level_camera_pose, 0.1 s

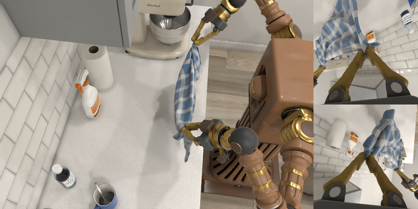R 158 804 771, -65 65 -40, 52 0 -85, 3. L 102 805 388, -60 65 46, -61 0 -79, 2. Camera 1118, 0 86 51, 100 0 0
R540701443435565460552500415003 L526701347440565546439500421002

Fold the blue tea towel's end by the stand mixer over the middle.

R539707442436567463551500414006 L525708346440568543441500419000
